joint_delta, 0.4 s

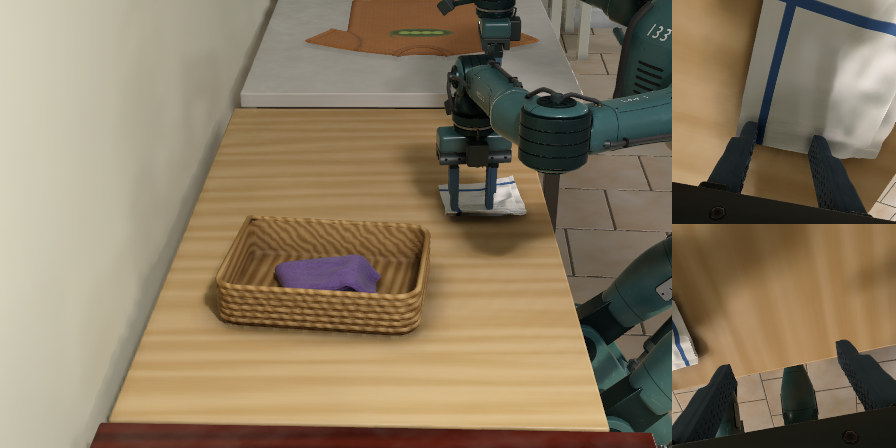R joints 99 48 -79 124 -74 101 -102, 349 -164 139, -1 0 -100, 0 -100 0, 86. L joints 93 35 -95 113 91 -87 -5, 394 101 29, 0 0 -100, -99 -11 0, 44. Torso joints 248. Base. Camera 507 1676 758, 6 -90 -44, -100 -6 -2

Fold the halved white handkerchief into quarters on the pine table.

L491507494504489507497500 B500500500
